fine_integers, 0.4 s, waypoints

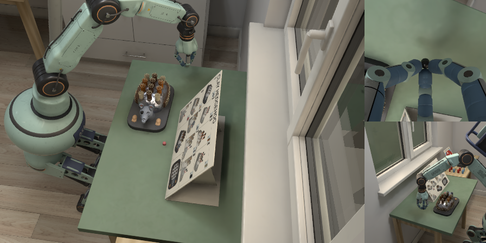R 472 262 91, 1 0 -100, 98 -21 1, 5, tips 0 -13 147, 11 7 147, -4 2 145. Base. Camera 587 -961 1210, -6 62 -78, 99 13 2
47217,26169,9137,24384,19750,105,463,0,-1328,14660,1119,655,14685,-403,242,14531,0,0,0

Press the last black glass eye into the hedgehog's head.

41531,15778,15848,24347,19898,0,83,0,-1126,14583,940,331,14561,-380,244,14528,7,-18,0
